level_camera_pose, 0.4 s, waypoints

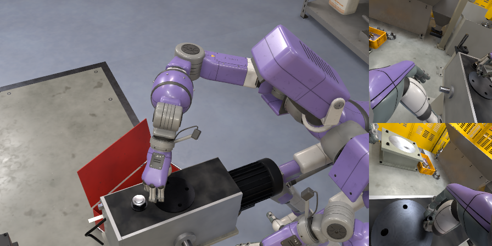R -22 1044 760, -1 100 1, -27 1 -96, 7, tips 15 36 124, 24 58 125, 6 58 125, -10 42 56. L 222 1014 628, -38 66 64, 68 -27 68, 96, tips 15 12 123, 21 -106 124, 4 -106 125, -13 -107 122. Camera 1690, 3 71 70, 100 -4 0
R494761440499600501473501404007t500500500i500500500m500500500r500500500 L556754407462566564568473568096t500500500i500500500m500500500r500500500

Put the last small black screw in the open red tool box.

R494761440499600501547501412000t500512496i498493498m500494497 L556754407462567564568473568096
